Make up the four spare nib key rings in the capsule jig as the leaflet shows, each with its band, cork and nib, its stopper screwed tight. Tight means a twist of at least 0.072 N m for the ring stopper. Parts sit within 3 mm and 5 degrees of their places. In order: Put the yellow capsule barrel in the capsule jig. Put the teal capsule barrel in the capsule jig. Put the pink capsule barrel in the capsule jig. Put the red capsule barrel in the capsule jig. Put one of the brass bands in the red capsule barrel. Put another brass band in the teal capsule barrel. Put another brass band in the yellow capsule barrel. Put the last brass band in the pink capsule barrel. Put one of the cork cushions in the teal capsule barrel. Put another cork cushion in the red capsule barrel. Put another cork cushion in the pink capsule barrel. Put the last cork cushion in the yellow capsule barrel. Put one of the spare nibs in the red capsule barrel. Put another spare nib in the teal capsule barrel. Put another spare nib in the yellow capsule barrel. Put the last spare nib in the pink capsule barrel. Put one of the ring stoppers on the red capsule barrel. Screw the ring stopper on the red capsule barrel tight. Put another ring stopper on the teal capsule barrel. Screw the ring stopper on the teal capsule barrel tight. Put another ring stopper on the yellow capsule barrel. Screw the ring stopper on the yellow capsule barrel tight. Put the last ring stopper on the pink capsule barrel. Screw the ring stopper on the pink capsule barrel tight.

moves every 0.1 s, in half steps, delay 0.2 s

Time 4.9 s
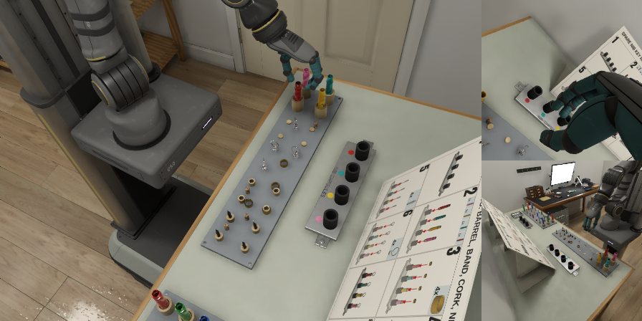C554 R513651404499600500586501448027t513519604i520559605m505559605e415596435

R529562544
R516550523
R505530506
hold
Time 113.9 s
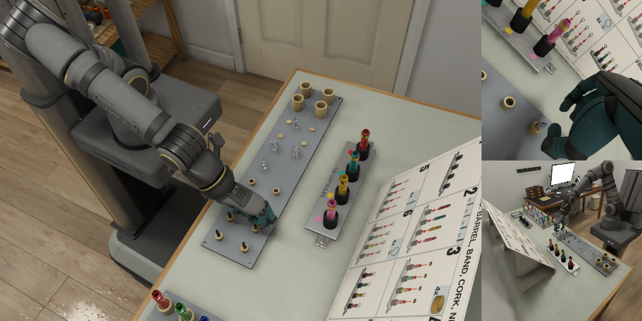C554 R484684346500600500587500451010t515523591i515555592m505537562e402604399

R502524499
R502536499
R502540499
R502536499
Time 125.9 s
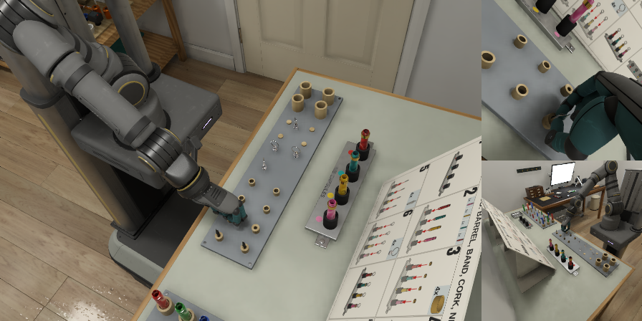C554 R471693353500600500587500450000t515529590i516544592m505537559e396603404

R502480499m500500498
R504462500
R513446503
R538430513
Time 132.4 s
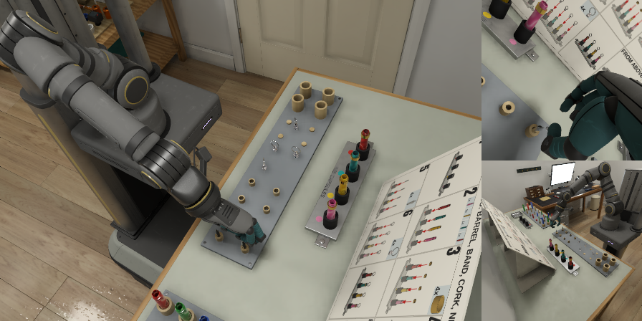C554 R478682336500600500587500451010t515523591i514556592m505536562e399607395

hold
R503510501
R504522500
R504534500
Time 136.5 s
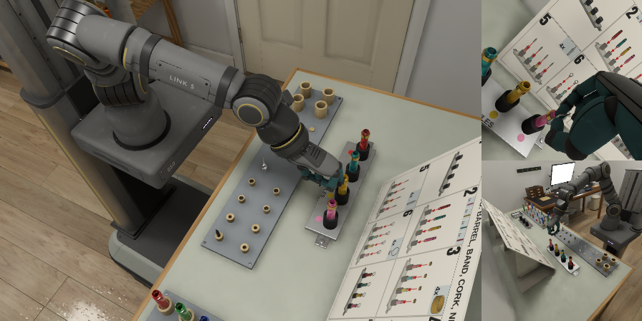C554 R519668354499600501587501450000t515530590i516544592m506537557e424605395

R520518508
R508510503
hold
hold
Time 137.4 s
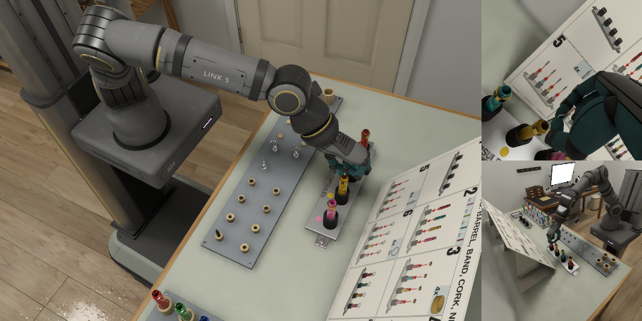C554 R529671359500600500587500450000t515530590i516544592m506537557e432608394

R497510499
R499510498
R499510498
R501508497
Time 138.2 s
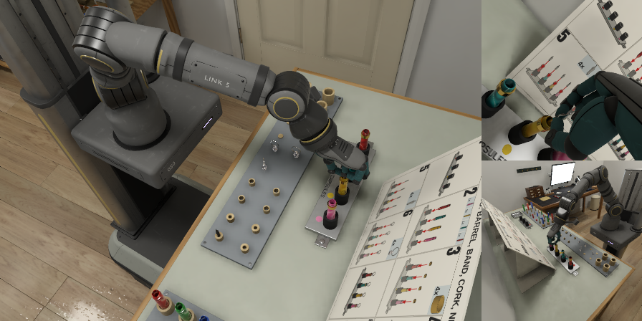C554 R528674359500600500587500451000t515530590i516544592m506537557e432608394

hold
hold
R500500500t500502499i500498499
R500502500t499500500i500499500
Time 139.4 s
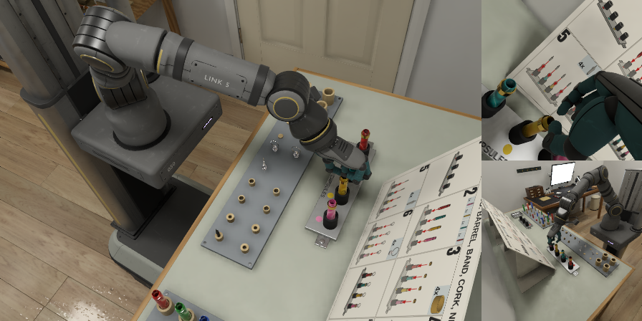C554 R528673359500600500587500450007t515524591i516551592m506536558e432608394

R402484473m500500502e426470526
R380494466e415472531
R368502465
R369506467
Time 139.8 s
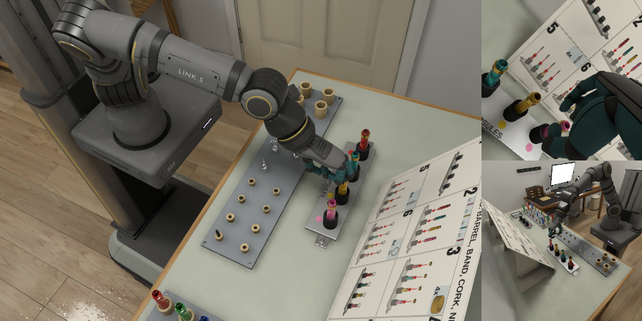C554 R517669356500600500587500450010t514524591i515555592m506536562e425604397

R370516469
R370524469
R371532466
R375536464
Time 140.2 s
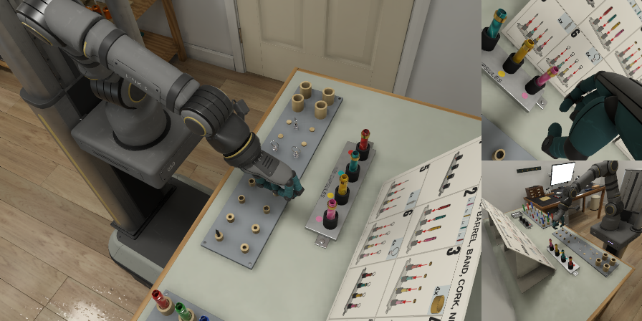C554 R494670351500600500587500450010t514524591i515555592m506536562e410600404

R387546467
R405556471
R436556480
R465548488
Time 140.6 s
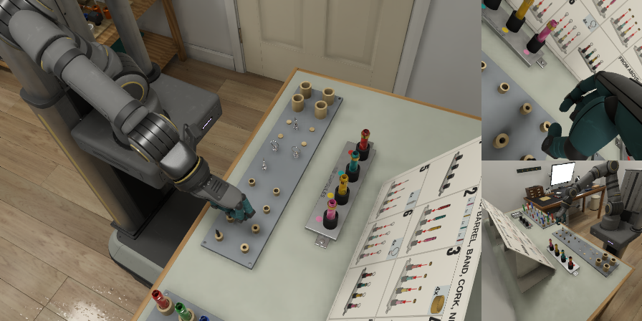C554 R473677345500600500587500450010t514524591i515555592m506536562e396603406

R487530496
hold
hold
hold
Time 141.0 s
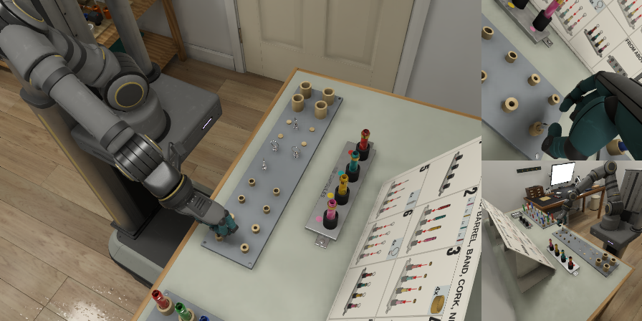C554 R466685343500600500587500451010t514524591i515555592m506536562e391605404

hold
hold
R502500499
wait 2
R502516499
R504532498
R504544498
R504542498
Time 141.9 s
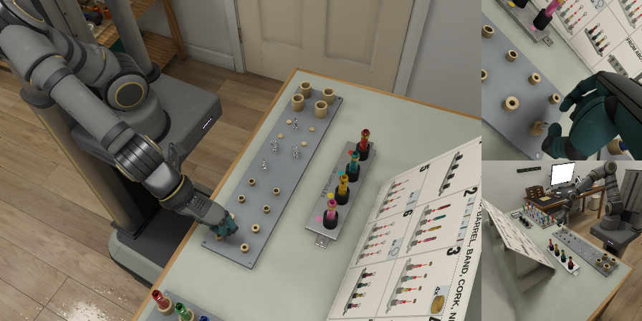C554 R466685343500600500587500450010t514524591i515555592m506536562e391605403

R502528499
hold
hold
Rt500503500i500497500
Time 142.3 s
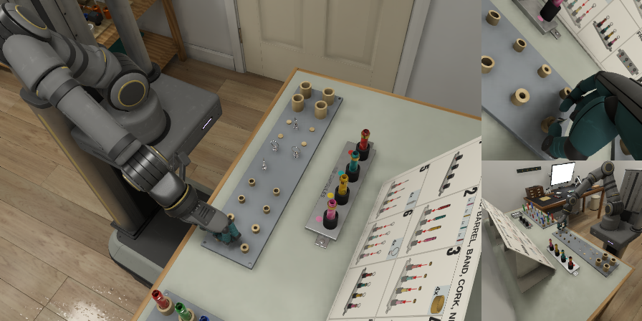C554 R467693343500600500587500450010t514524591i515555592m506536562e393606400

Rt500505500i500495500
Ri500495500
Ri500495500
Ri500495500
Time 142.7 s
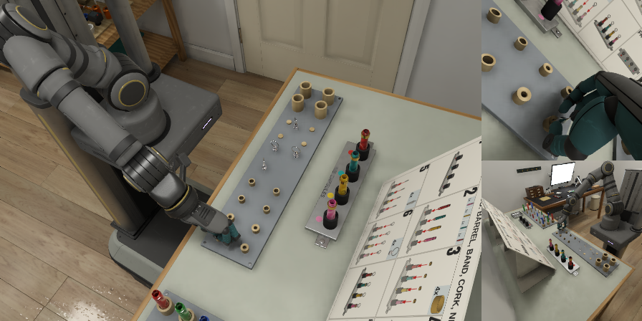C554 R467693343500600500587500450005t514527591i515552592m506536562e393606400

Ri501494500
Rt500502500i501494500
Rt501503500i501495499
Rt500500499i500499499
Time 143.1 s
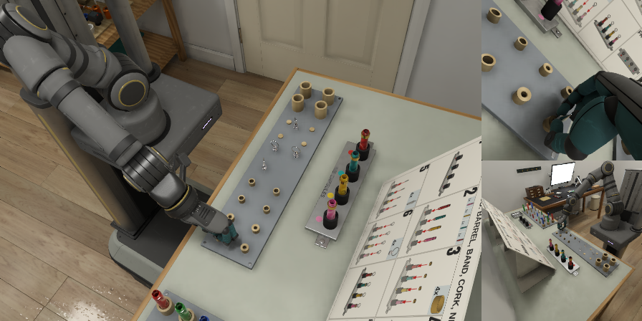C554 R467693343500600500587500450000t514529591i516546592m506536562e393606400

Rt500502498i500498498m500500499
Ri500497498m500500497
Rt501504498
R500498500t501503499m500500497
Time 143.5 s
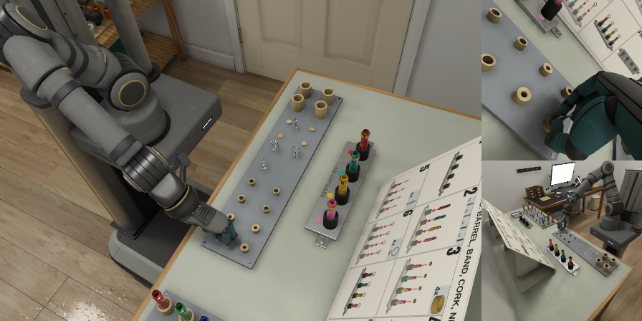C554 R467693343500600500587500450000t514529590i516544592m506536562e393606400

R500490500m500500497
R500478500
R504458500
R513440500
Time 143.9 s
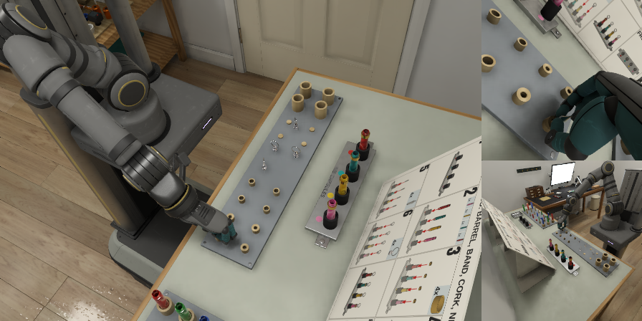C554 R466692343500600500587500450000t515529590i516544592m506537558e393606400

R538424501e512488514
R566418503
R595424506
R612436509
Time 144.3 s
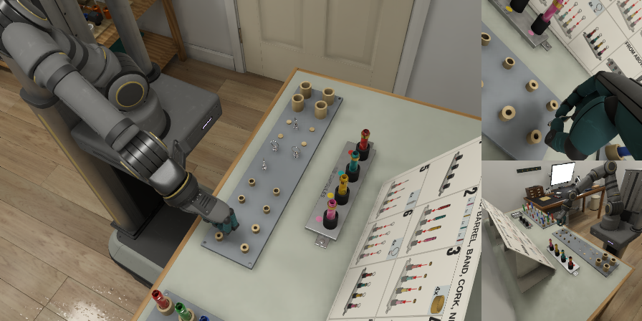C554 R470682343500600500587500450000t515529590i516544592m506536557e393605403

R626448511
R632458510
R639466509
R640474508
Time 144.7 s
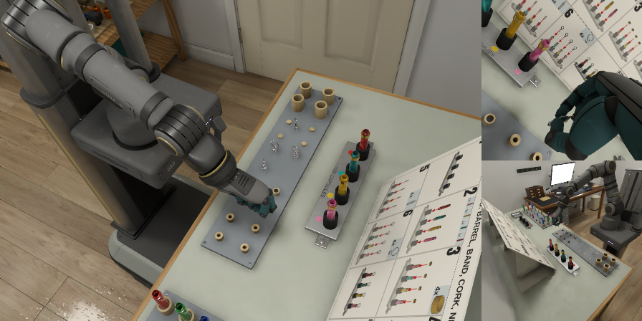C554 R489671345499600501587501450000t515529590i516544592m506536557e404602402

R631486508
R616500504t500502499
R582514504t500503499
R551524499i501497498
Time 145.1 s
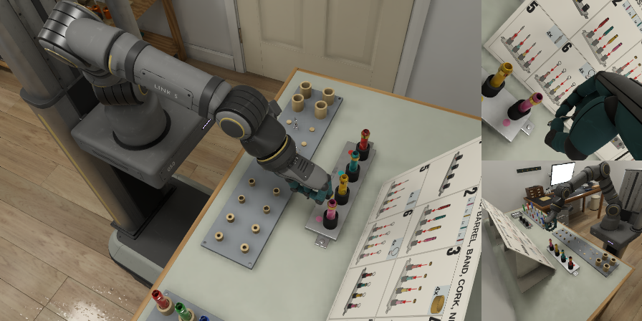C554 R513666346499600501587501451000t515530590i516544592m506536557e419605395

R521520498m500501499
R507512496
hold
hold
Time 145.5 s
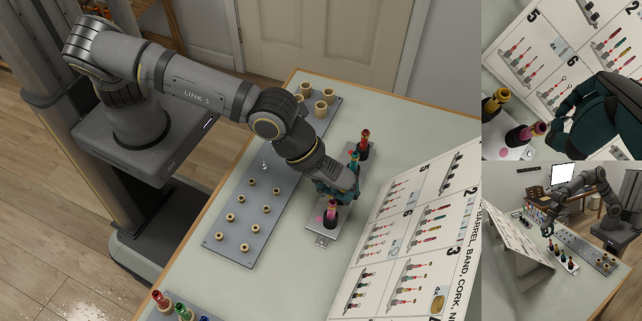C554 R522669346500600501587501450000t515530590i516544592m506537556e428609391

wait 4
R497500499
hold
hold
hold
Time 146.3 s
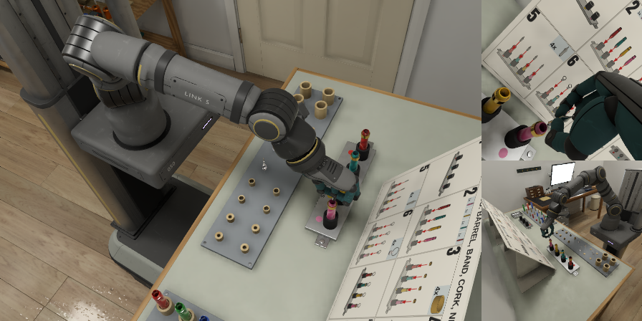C554 R522670346500600500587500450000t515530590i516544592m506537556e428609390

hold
R500504500
R500510500
R500514500
R500512500
R498512501
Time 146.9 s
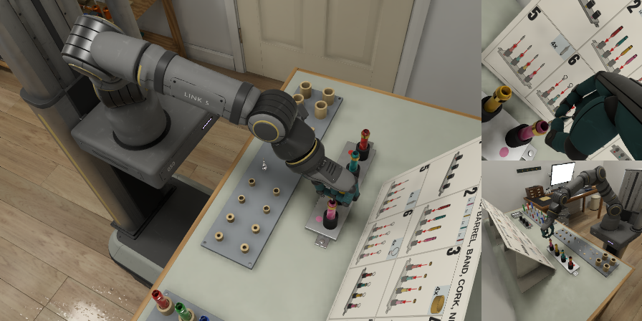C554 R522670346500600500587500450000t515530590i516544592m506537556e428609390

R497512499
R497512499
R497512499
R498510501
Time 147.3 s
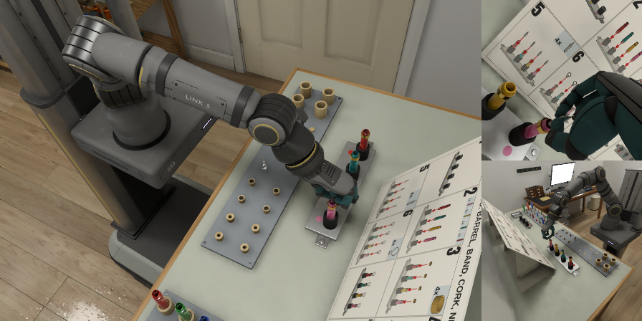C554 R521673346500600500587500450000t515530590i516544592m506537556e428609390

hold
hold
R502500499
hold
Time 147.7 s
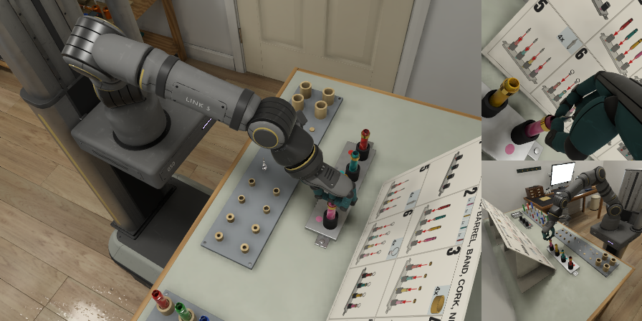C554 R521675346500600500587500450000t515530590i516544592m506537556e428609390

Ri500497499
Rt500501500i500499500
R500502500t500499500i500501500
hold
Rt500498500i500502500
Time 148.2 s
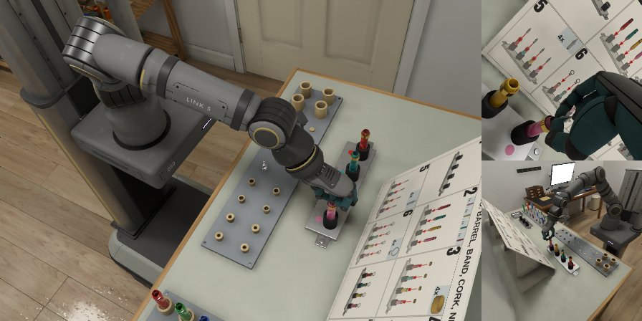C554 R521675346500600500587500450000t515529590i516544592m506537556e428610390

R500498500t500497500i500503500e496504496
R500494500t500496500i500504500
R499480498t500493501i499509500m500499503
R497462499t500496500m500499504
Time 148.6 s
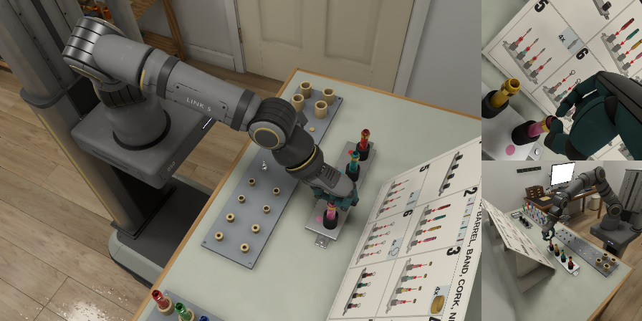C554 R521675347500600500587500450002t514527590i516547592m506537556e428610390

R497450499t500499500m500500505
R499450498i499503500
R503464496m499500503
hold
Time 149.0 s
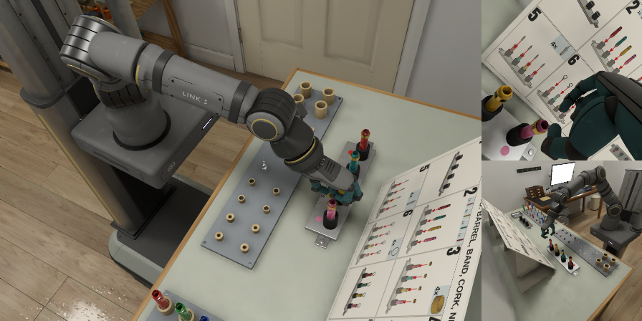C554 R521669347500600500587500450010t514523590i515555592m506537560e427609390

R502494499
hold
hold
Rt500499500
Rt500496505i499505506m500500505
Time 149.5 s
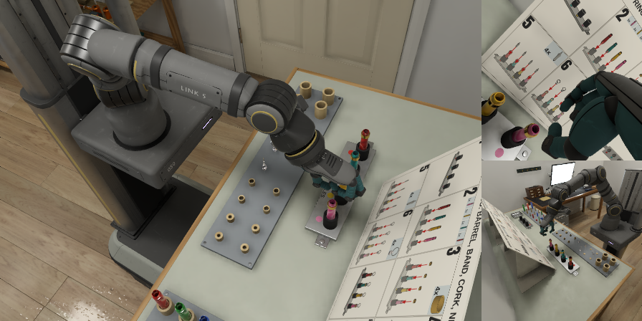C554 R521665346500600500587500450010t514524590i515556592m505536562e427609391

Rt500486512i498516512m499504520
Rt501474514i503527513m499525538
Rt501472508i505526506m501544536
Rt499478502i504512501m503545525
Rt498489498i502506498m500530507
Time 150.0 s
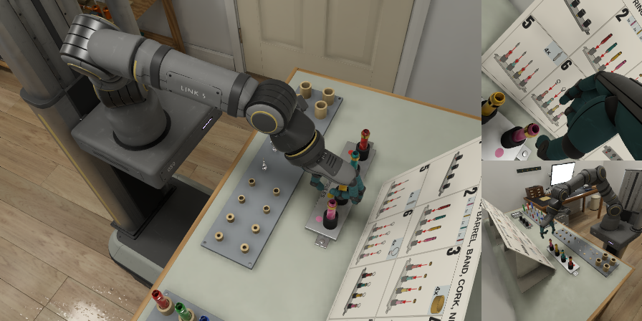C554 R521665346500600500587500450044t515506604i516580606m505544591e427609391

Rt498495499i502504499m500518501
hold
hold
R496502515500498500500t500505501i501496500m500495499
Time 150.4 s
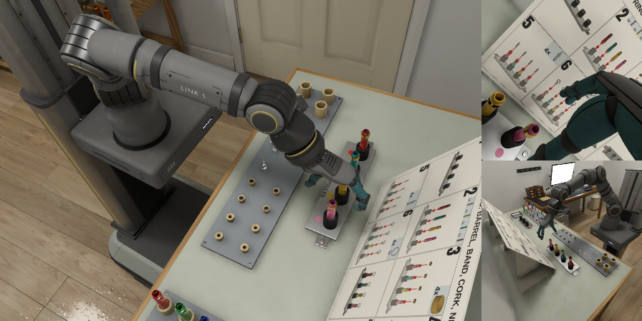C554 R521665346500600500587500450081t513490603i519587605m505586606e427609391

R493506535500496500500t500511501i500489501m500488499
R488508560500490500500t500512501i500488501
R484506580500486500500t500513500i500492499m500488500
R481504601500478500500t500511500i500493499m500488500
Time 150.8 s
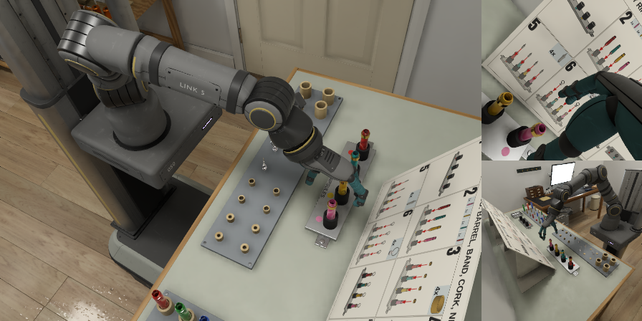C554 R521666350500600500588500452072t513497605i520581607m505581605e426608392

R479504620500472500500t500512500i500490500m500488501e465470551
R480506629501466502500t500513500i500488500m500488500
R477506628503462501500t500511500i500489500m500488500
R475508629503460501500t500510500i500488500m500488500
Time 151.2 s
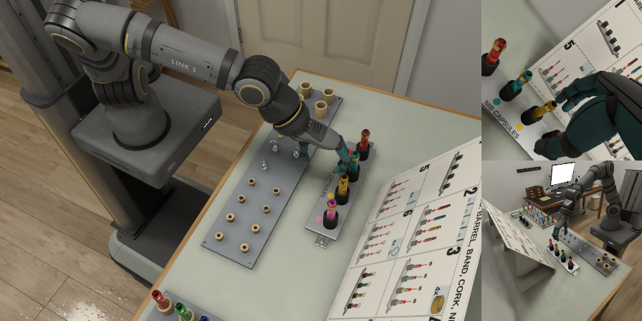C554 R518667368500600500593499464046t513510605i520570606m505567605e421602400

R474512627502458499500t500509500i500494500m500495500
R472522628501458502500t500503500i500494500m500496500
R474530623501458502500t500504500i500496500
R478542607501462502500t500502499i500496499m500496499
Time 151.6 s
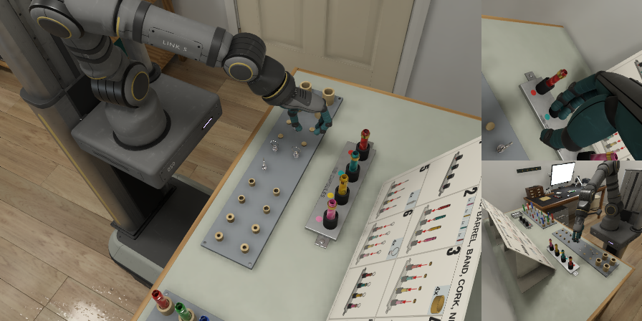C554 R514669390500600500599500487022t513522605i520558606m505556606e415599407

R484552589502468499500t500501500i500498500m500499500
R490554556502480499500t500501500
R494546528
R497530508
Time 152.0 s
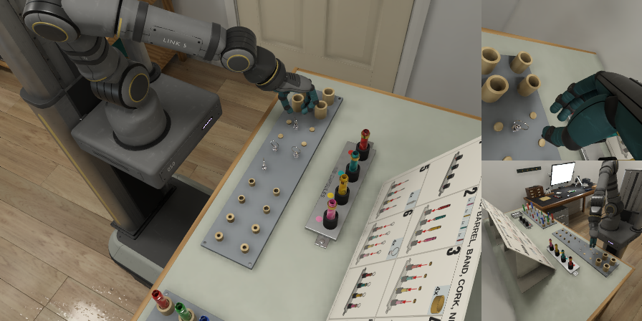C554 R510677408500600499600500508017t513524604i520554605m505554605e412600406

hold
hold
hold
R499512498500498500500
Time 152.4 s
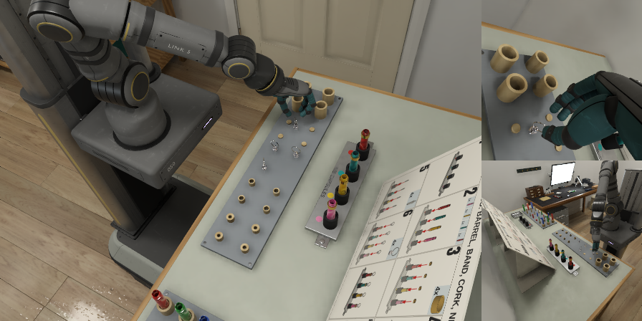C554 R510682410500600500599500510017t513525605i520554606m505554605e414600406

R498526496
R498540496
R500544496
R501542497
R501536497
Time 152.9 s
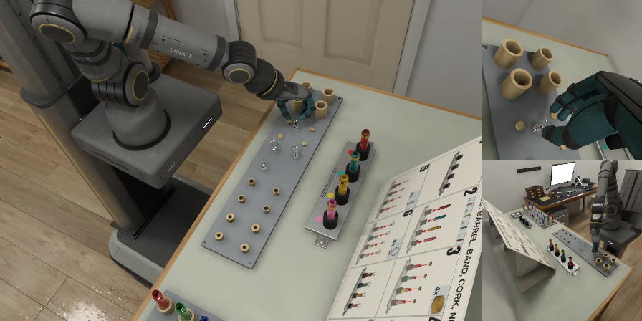C554 R510685410500600500599500511017t513525605i520554606m505554605e415600405

R501522497
hold
hold
Rt500503500i500496500m500497500
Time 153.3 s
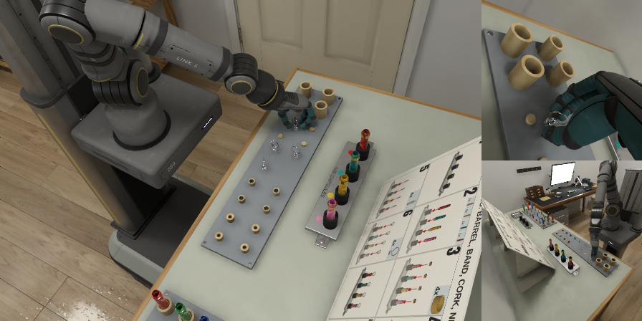C554 R510692410500600500599500511017t513525605i520554606m505554605e419601404

Rt500505500i500494500m500495500
Ri500494500m500495500
Rt499505500i500493500m500494500
Rt499505500i500493500m500494500
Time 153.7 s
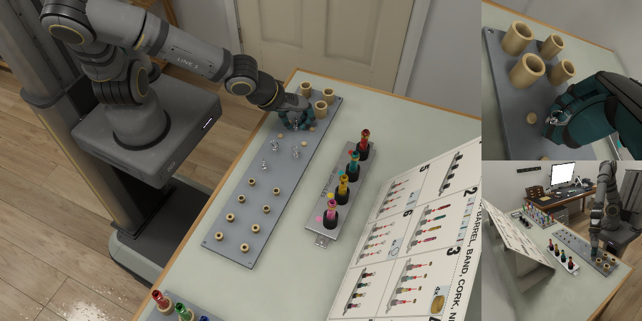C554 R510692410500600500599500511013t513527605i520551606m505552606e419601404

Rt500505500i500494500m500494500
R500498500t500501500i500497499m500498500
R499490498t501505498i499496498m500499498
R501480497t501509496i499496498m500497497
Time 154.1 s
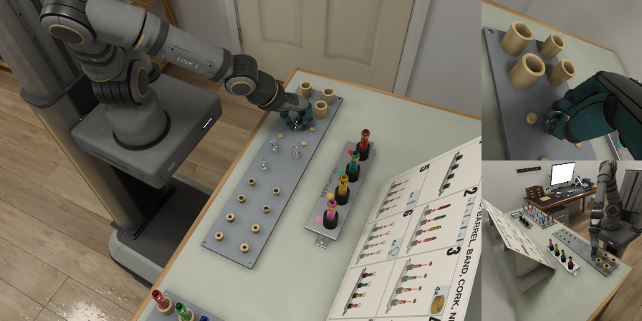C554 R510692410500600500599500511002t512531605i520545606m505545606e419601404

R504462496500504500500
R512446492500510500500t501509497i499495499m499495498
R528430479500522500500
R546426468501534502500
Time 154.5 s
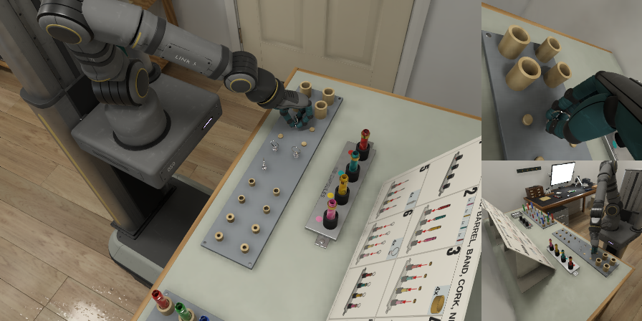C554 R510689410500600500599500511000t512533604i520544605m506546605e418600405

R561432456501542502500t501506498m500496498
R568442453500546500500i498496498
R572450451499546498500
R573456450499546498500t502508497
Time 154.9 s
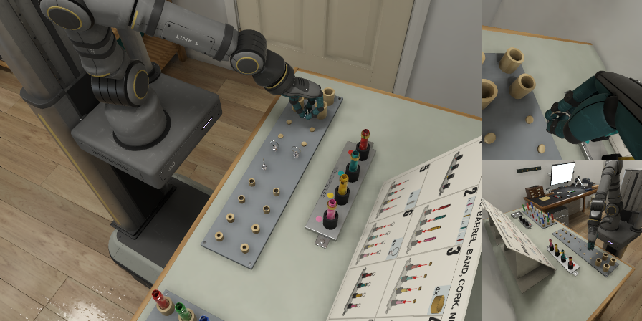C554 R516677405499600500600501494000t512533604i521543606m505545605e419598412

R575466449499546498500t503510497m500496498
R577476448499548498500t503511497m500495498
R574486447499546498500
R570494447500544500500t503510497
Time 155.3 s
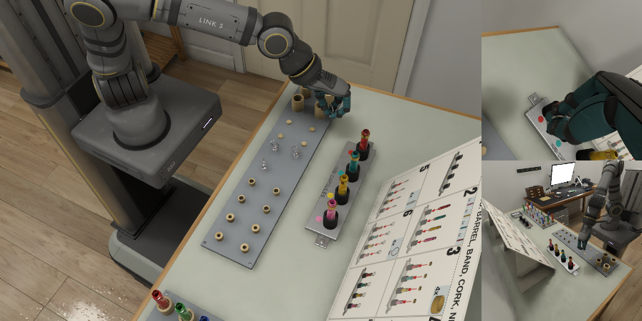C554 R529669397499600501594501467000t511532604i519540605m505545605e429600412

R553506458498532501500
R535516471497520499500
R517516485497510499500
hold
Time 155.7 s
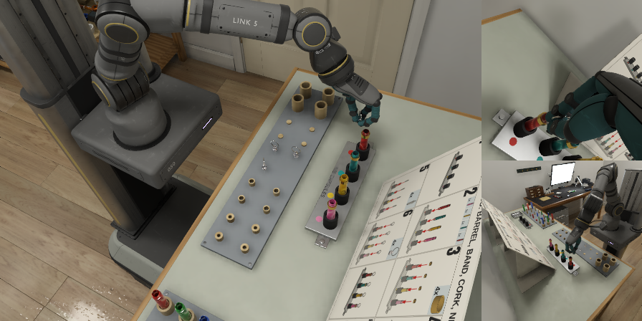C554 R541667388499600501583501444000t511532604i519540605m505545606e441606406

hold
hold
R500506500t504510497i500499500m499494497
R500510500
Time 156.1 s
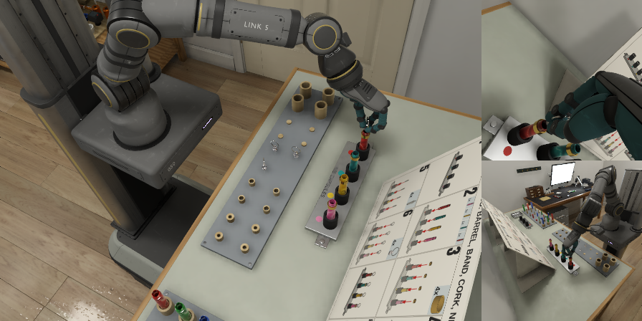C554 R543669386500600500580500440000t511532604i519540605m505545606e444607406

R501514502
R500510500500504500500
R500506500500530500500
R499504498500560500500e529510517
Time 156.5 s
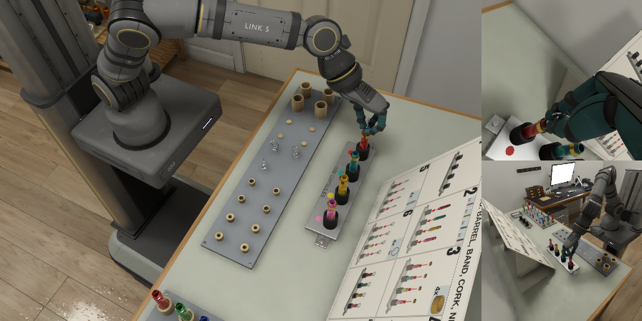C554 R543671387500600500580500440000t512532604i520542606m505544605e444607406

R500504500500584500500
R500504500500592500500
R502504499500594500500
R501504497500588500500
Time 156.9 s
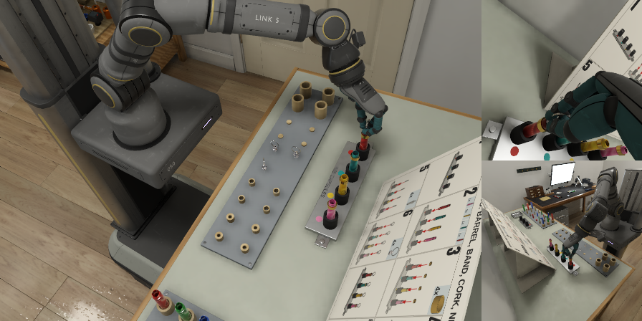C554 R543671387500600501555500416000t512533604i520542606m505544605e448609408

R501500497498564501500
R501496497
hold
hold
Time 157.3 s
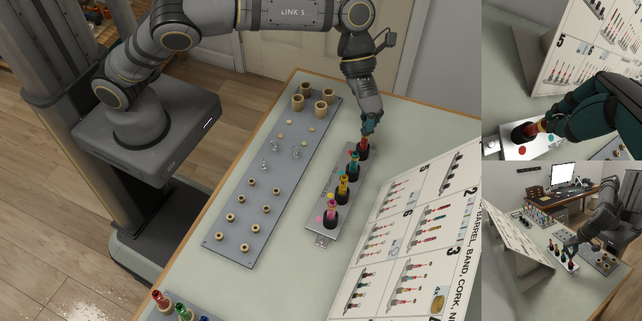C554 R543671387500600500511500401000t512533604i520542605m505544605e458616412

hold
R500496496
R500494496
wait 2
R501496497t502507498m500496498
R501498497t501502499i500499500m500499499
Rt500499500i500501500m500501500
Rt500499500m500501500
Rt500499500i500503501m500502500
R498498496t501501500i500502501m500499500
R499496489t501498500i501507502m500503500
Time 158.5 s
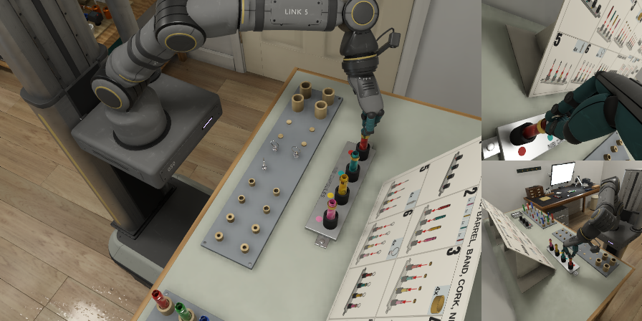C554 R543671387500600500509500400000t512530605i520541605m505546606e460617413

R501494479t501492499i501514499m500509499
R503492474t501485499i500517499m500515499
R502492472t501480498i500518499m500517500
R502492472t501476497i499518500m501517500
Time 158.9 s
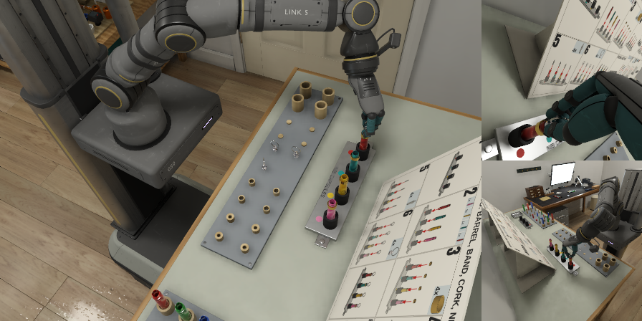C554 R543670386500600500510500400009t512526605i520547607m505549606e460617412

R504492471t500478498i500518500m501518500
R511496477t499488500i500515500m501514500
R516498483t499499501m500509500
R519502484
